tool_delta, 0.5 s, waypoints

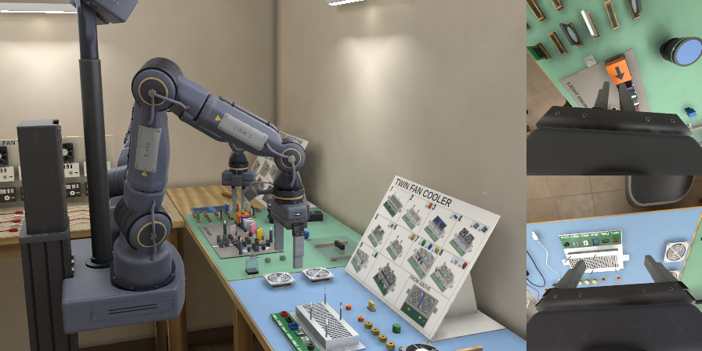R 53 444 1226, 0 100 0, -31 0 95, 110. L -87 526 1941, 0 100 0, 99 0 -16, 18. Base. Camera 605, 0 21 98, 100 0 0

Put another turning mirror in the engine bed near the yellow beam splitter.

R500500500 L693493514500501445500 B500500500
